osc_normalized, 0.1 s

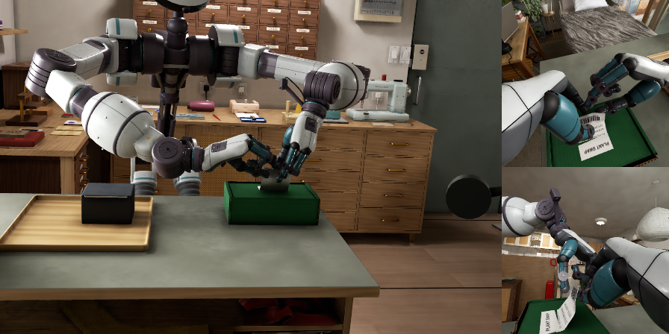R 836 132 1004, -4 86 -52, 52 46 72, 4, tips 21 41 153, 24 76 155, 9 54 93. L 827 168 992, -27 -37 -89, -96 15 23, 13, tips 21 -35 153, 23 -81 155, 9 -55 93. Base. Camera 2190 -319 1361, -93 28 -24, 27 96 6

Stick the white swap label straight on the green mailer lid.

[0.000, 0.000, 0.000, 0.000, 0.000, 0.000, 0.94, 0.000, 0.000, 0.000, 0.000, 0.000, 0.000, 0.000, 0.000, 0.000, 0.000, 0.000, 0.000, 0.000, 0.000, 0.000, 0.88, 0.000, 0.000, 0.000, 0.001, 0.008, 0.000, 0.000, 0.000, 0.000, 0.000, 0.000, 0.000]
